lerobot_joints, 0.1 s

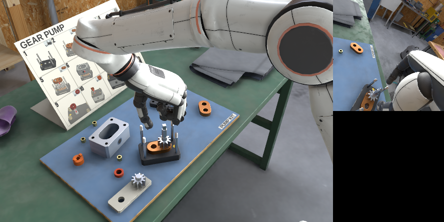R joints 0 27 86 -64 115 100, 571 -109 147, 0 0 -100, -69 -72 0, 30, tips 21 31 177, 21 102 178, 9 62 105, -14 57 94, -30 55 85. Torso joints 505. Base. Camera 199 396 708, 44 -62 -64, -82 -58 0
{"j1.pos": -0.2, "j2.pos": 26.8, "j3.pos": 86.3, "j4.pos": -64.2, "j5.pos": 115.4, "j6.pos": 99.8, "grip.pos": 22, "thumb_x.pos": 21.5, "thumb_y.pos": 30.9, "thumb_z.pos": 176.7, "index_x.pos": 21.4, "index_y.pos": 102.4, "index_z.pos": 178.2, "middle_x.pos": 8.9, "middle_y.pos": 61.7, "middle_z.pos": 105.0, "ring_x.pos": -13.8, "ring_y.pos": 56.7, "ring_z.pos": 94.0, "little_x.pos": -29.9, "little_y.pos": 55.3, "little_z.pos": 84.9, "t1.pos": 505.1, "forward.pos": 0.0, "left.pos": 0.0, "turn_left.pos": 0.0}

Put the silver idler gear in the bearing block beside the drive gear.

{"j1.pos": -1.0, "j2.pos": 29.7, "j3.pos": 81.3, "j4.pos": -64.8, "j5.pos": 124.9, "j6.pos": 99.6, "grip.pos": 22, "thumb_x.pos": 21.7, "thumb_y.pos": 31.1, "thumb_z.pos": 176.7, "index_x.pos": 21.4, "index_y.pos": 101.1, "index_z.pos": 177.9, "middle_x.pos": 8.6, "middle_y.pos": 61.4, "middle_z.pos": 105.7, "ring_x.pos": -13.9, "ring_y.pos": 56.7, "ring_z.pos": 94.2, "little_x.pos": -30.0, "little_y.pos": 55.8, "little_z.pos": 84.4, "t1.pos": 504.9, "forward.pos": 0.0, "left.pos": 0.0, "turn_left.pos": 0.0}
